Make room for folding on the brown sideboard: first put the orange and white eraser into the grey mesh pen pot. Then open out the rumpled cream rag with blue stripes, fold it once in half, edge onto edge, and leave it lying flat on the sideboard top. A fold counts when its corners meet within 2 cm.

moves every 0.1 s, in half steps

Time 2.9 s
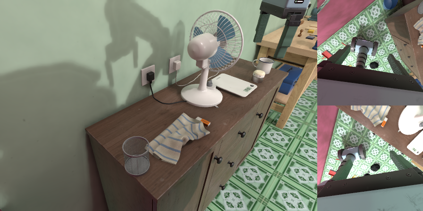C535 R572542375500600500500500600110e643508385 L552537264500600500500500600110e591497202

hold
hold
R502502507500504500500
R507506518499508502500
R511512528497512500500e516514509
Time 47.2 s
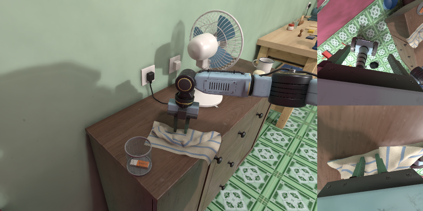C535 R525634393498600491599500484030e594569369 L552537264500600500500500600110e591497202

R522504484503430500500
R524504481500432500500
R525504476498432499500e529500525
R527504471498432499500
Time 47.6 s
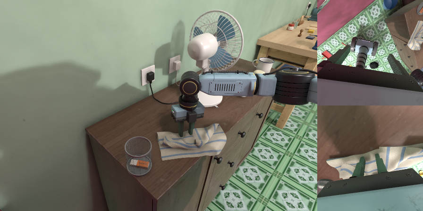C535 R530634389503600492594500535030e600571374 L552537264500600500500500600110e591497202

R529504465498432499500
R536504459498436499500
R546504449498452499500
R552504441497472498500
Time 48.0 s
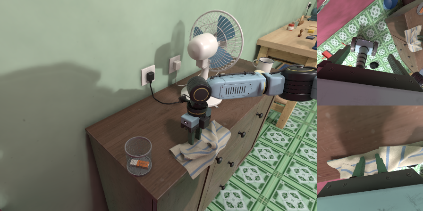C535 R538634379506600494573500569030e608571380 L552537264500600500500500600110e591497202

R551504443497494498500
R545504451497508498500
R529504472
R513504490
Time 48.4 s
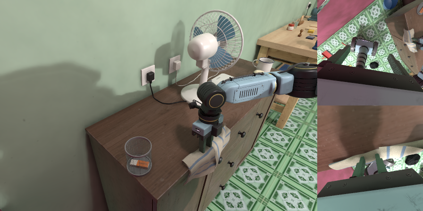C535 R545634372506600493574500568030e615571385 L552537264500600500500500600110e591497202

R502504497498502499500
hold
R501504498
hold
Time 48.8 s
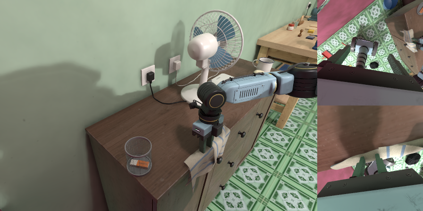C535 R545634371507600493574500567030e615571385 L552537264500600500500500600110e591497202

hold
hold
hold
hold
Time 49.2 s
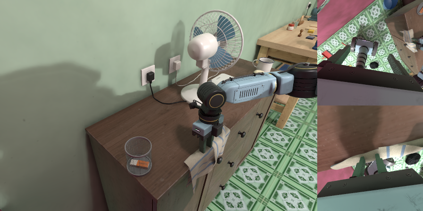C535 R545634371507600493574500567030e615571385 L552537264500600500500500600110e591497202

hold
hold
hold
hold
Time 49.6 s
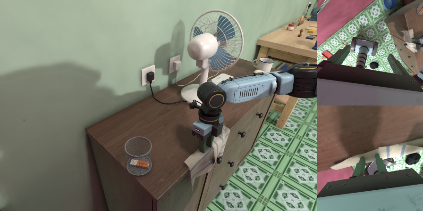C535 R545634371507600493574500567030e615571385 L552537264500600500500500600110e591497202

hold
hold
hold
hold
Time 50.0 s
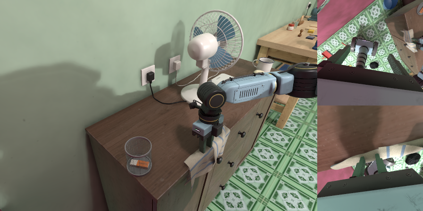C535 R545634371507600493574500567030e615571385 L552537264500600500500500600110e591497202

hold
hold
hold
hold
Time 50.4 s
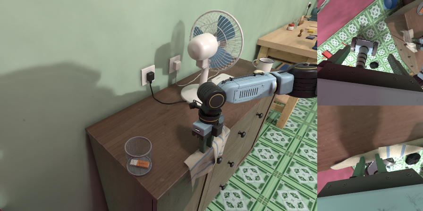C535 R545634371507600493574500567030e615571385 L552537264500600500500500600110e591497202

hold
hold
hold
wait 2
R503504500501500496500
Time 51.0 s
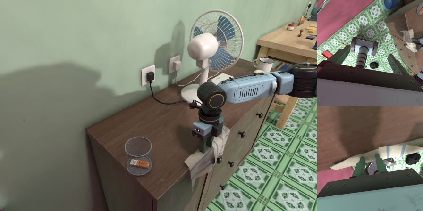C535 R545634371507600493574500567030e615571385 L552537264500600500500500600110e591497202

R504502501504500495520
R508502506
R514502511501500498538
R516504515
